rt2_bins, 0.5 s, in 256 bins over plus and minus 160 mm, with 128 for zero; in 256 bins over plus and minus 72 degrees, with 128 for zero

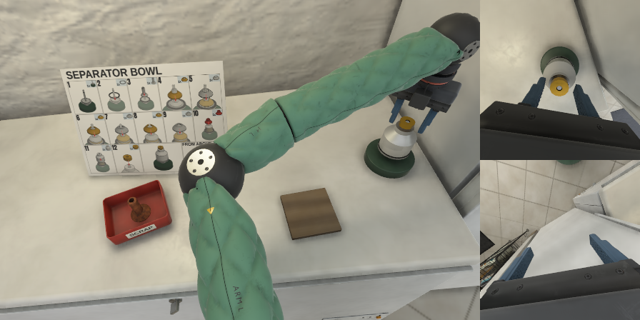R 692 -263 238, 0 0 -100, 0 100 0, 110. L 851 114 149, 0 0 -100, -38 -93 0, 55. Camera 285 348 662, 59 21 -78, 24 -97 -8

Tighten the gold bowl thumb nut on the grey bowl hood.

0 128 128 128 128 128 128 0 107 139 180 128 128 128 62
